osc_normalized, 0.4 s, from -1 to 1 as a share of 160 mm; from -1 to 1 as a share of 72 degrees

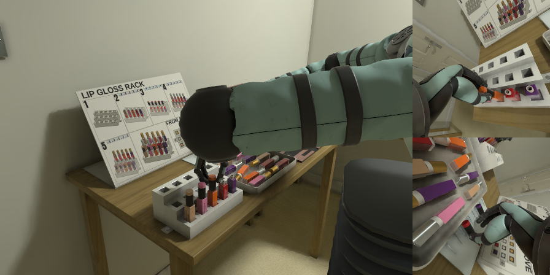R 564 -293 41, 35 -11 -93, 30 95 0, 25, tips 13 21 105, 18 59 105, 3 59 105. L 468 57 105, 0 0 -100, -97 -26 0, 13, tips 13 -26 105, 18 -52 106, 4 -52 105. Base. Camera 224 652 466, 37 -85 -37, -92 -40 0

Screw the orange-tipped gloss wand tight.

[0.000, 0.000, 0.000, 0.000, 0.000, 0.000, 0.37, 0.000, 0.000, 0.000, 0.000, 0.000, 0.000, 0.000, 0.000, 0.000, -0.001, -0.003, -0.002, -0.002, 0.007, -0.139, 1.00, 0.011, -0.066, -0.021, -0.003, 0.021, -0.013, 0.005, 0.018, -0.004, 0.000, 0.000, 0.000]
